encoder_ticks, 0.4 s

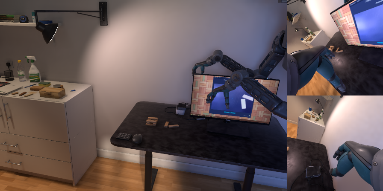R joints 12 18 -3 110 -4 -79 39, 585 -338 337, 21 0 -98, 84 -50 18, 40, tips 15 19 124, 21 75 126, 4 74 125, -13 75 121. L joints 6 31 -24 126 31 -77 4, 442 132 298, 0 0 -100, -82 58 -1, 96, tips 15 12 123, 21 -106 124, 4 -106 125, -13 -107 122. Torso joints 518. Base. Camera 590 1467 820, 21 -91 -35, -97 -23 2
2185,2251,2009,3305,1999,1149,2487,40,15,19,124,21,75,126,4,74,125,-13,75,121,2121,2398,1775,3478,2402,1170,2097,96,15,12,123,21,-106,124,4,-106,125,-13,-107,122,518,0,0,2048

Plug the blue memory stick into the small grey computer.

2185,2251,2009,3304,1999,1148,2486,40,15,20,125,21,74,126,4,74,125,-13,75,121,2121,2398,1775,3478,2402,1170,2097,96,15,12,123,21,-106,124,4,-106,125,-13,-107,122,518,106,-2,2048
